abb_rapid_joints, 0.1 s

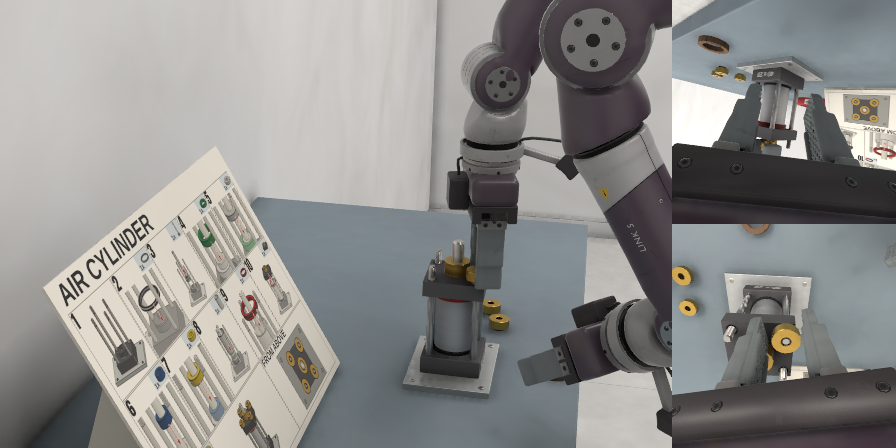R joints -27 43 31 77 0 29 5, 444 10 141, -1 0 -100, -38 93 0, 34. L joints 4 52 64 95 -32 -80 -20, 350 91 80, 66 -48 -58, 59 81 0, 42. Torso joints 888. Base. Camera 173 1162 633, 34 -87 -35, -93 -37 1
T_ROB_R: MoveAbsJ [-27.3,43.3,31.1,76.6,0.4,29.3,4.8], vmax, fine, tool0;
T_ROB_R: g_MoveTo 34.2;
T_ROB_L: MoveAbsJ [3.6,51.6,64.2,95.3,-32.1,-80.3,-19.6], vmax, fine, tool0;
T_ROB_L: g_MoveTo 42.0;
Set_torso [887.7];
Set_base [0.0,0.0,0.0];

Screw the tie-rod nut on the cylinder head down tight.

T_ROB_R: MoveAbsJ [-28.0,43.5,30.9,76.4,0.3,29.3,34.5], vmax, fine, tool0;
T_ROB_R: g_MoveTo 4.7;
